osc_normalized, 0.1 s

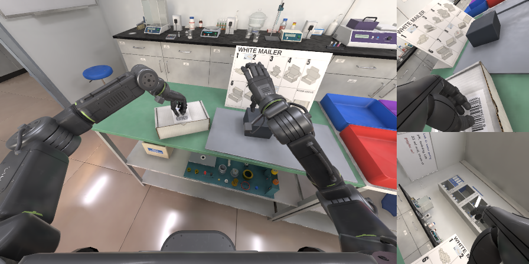R 541 -169 1027, 83 -1 -56, 54 29 79, 81, tips 13 -31 89, 17 111 90, 3 111 90, -11 111 88, -26 105 69. L 573 78 896, -6 -2 -100, -57 82 2, 9, tips 13 -29 105, 18 -50 106, 3 -51 106, -11 -50 102, -23 -52 92. Base. Head 0 48. Camera 132 0 1269, 67 0 -75, 0 -100 0

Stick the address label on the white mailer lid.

[0.000, 0.000, 0.000, 0.000, 0.000, 0.000, -1.00, 0.000, 0.000, 0.000, 0.000, 0.000, 0.000, 0.000, 0.000, 0.000, 0.000, 0.000, 0.000, 0.000, 0.000, 0.000, -0.019, -0.004, -0.006, 0.000, 0.000, 0.000, 0.79, 0.000, 0.000, 0.000, 0.000, 0.000, 0.000, 0.000, 0.000, 0.000, 0.000, 0.000, 0.000, 0.000, 0.000, 0.000, 0.000, 0.000, 0.000, 0.000, 0.000]
